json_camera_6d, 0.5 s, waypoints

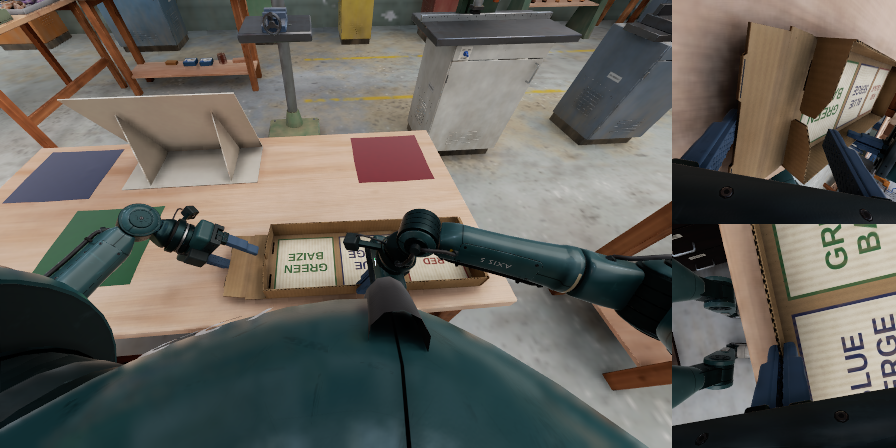R 57 138 555, -36 59 72, -7 -79 61, 2. L -218 79 592, 72 39 58, 69 -48 -54, 80. Base. Head 10 52. Camera 563, 0 -62 -79
{"right": {"position": [0.057, 0.138, 0.555], "rotation": [-0.930, -0.170, -0.326, -0.071, -0.786, 0.614], "gripper": 0.002}, "left": {"position": [-0.218, 0.079, 0.592], "rotation": [-0.069, -0.785, 0.616, 0.692, -0.482, -0.538], "gripper": 0.080}, "base": [0.000, 0.000, 0.000], "head": [0.175, 0.907]}

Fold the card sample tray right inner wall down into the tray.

{"right": {"position": [0.058, 0.141, 0.560], "rotation": [-0.934, -0.167, -0.317, -0.071, -0.782, 0.619], "gripper": 0.000}, "left": {"position": [-0.218, 0.079, 0.592], "rotation": [-0.069, -0.785, 0.616, 0.692, -0.482, -0.538], "gripper": 0.080}, "base": [0.000, 0.000, 0.000], "head": [0.173, 0.907]}
